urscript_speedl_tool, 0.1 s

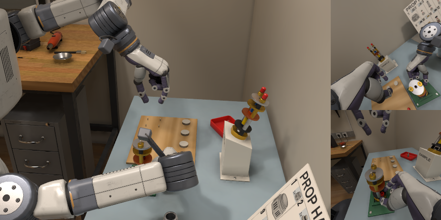R -39 598 725, -57 75 34, 50 -1 86, 8, tips 15 31 125, 15 63 126, 6 43 74, -10 40 66, -21 39 60. L -28 429 808, 2 100 0, -99 2 11, 13, tips 15 -27 124, 15 -66 125, 6 -44 74, -10 -41 66, -22 -39 59. Base. Camera 1475, 0 50 87, 100 -1 0

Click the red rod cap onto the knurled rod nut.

speedl(in_tool([0.000, -0.001, 0.016, 0.00, 0.00, 0.00]), a=5) # right
rq_move(235) # right
set_thumb([0.000, 0.000, 0.000]) # right
set_index([0.000, 0.000, 0.000]) # right
set_middle([0.000, 0.000, 0.000]) # right
set_ring([0.000, 0.000, 0.000]) # right
set_little([0.000, 0.000, 0.000]) # right
speedl(in_tool([0.000, 0.000, 0.000, 0.00, 0.00, 0.00]), a=5) # left
rq_move(222) # left
set_thumb([0.000, 0.000, 0.000]) # left
set_index([0.000, 0.000, 0.000]) # left
set_middle([0.000, 0.000, 0.000]) # left
set_ring([0.000, 0.000, 0.000]) # left
set_little([0.000, 0.000, 0.000]) # left
set_base([0.000, 0.000, 0.00])
